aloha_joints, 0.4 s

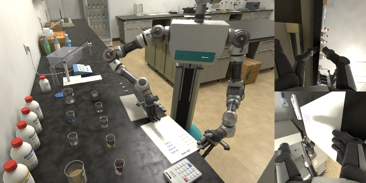R joints 39 64 -89 123 -11 -26 -112, 501 -186 46, 60 54 -59, -44 -39 -81, 120, tips 0 -96 132, 23 41 146, 0 41 146, -23 41 146. L joints 8 10 -19 90 94 -29 98, 629 47 1, 67 -74 0, 0 0 100, 6, tips 0 15 144, 23 -103 129, 0 -9 147, -23 -103 129. Torso joints 696. Base. Camera 1310 -126 706, -84 -20 -51, -22 97 -1
[0.137, 0.170, -0.334, 1.565, 1.648, -0.508, 1.711, 0.05, 0.000, 0.015, 0.144, 0.023, -0.103, 0.129, 0.000, -0.009, 0.147, -0.023, -0.103, 0.129, 0.675, 1.122, -1.548, 2.139, -0.185, -0.446, -1.954, 0.95, 0.000, -0.096, 0.132, 0.023, 0.041, 0.146, 0.000, 0.041, 0.146, -0.023, 0.041, 0.146, 0.696, 0.000, 0.000, 0.000]

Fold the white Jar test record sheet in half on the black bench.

[0.139, 0.170, -0.334, 1.563, 1.648, -0.508, 1.712, 0.00, 0.000, 0.009, 0.145, 0.023, -0.103, 0.129, 0.000, -0.001, 0.147, -0.023, -0.103, 0.129, 0.664, 1.118, -1.539, 2.128, -0.197, -0.438, -1.945, 0.97, 0.000, -0.096, 0.132, 0.023, 0.045, 0.147, 0.000, 0.045, 0.147, -0.023, 0.045, 0.147, 0.696, 0.000, 0.000, 0.000]
